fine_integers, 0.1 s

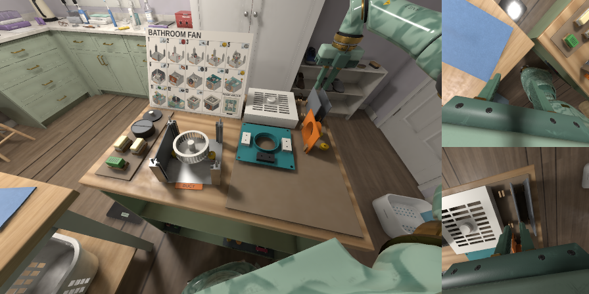R 570 -523 999, 0 0 -100, -49 -87 0, 18. L 399 401 1072, 0 0 -100, 0 -100 0, 60. Base. Head -17 50. Camera 184 -23 1265, 61 -19 -77, -29 -96 0
57017,-52310,99874,-30365,7941,15,1818,39901,40111,107190,31394,-67,-38,5997,0,0,0,-2957,8739

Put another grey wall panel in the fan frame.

57653,-53640,98450,-30418,7960,-77,1818,39908,40123,107184,31394,-67,-45,5997,0,0,-1,-2947,8739
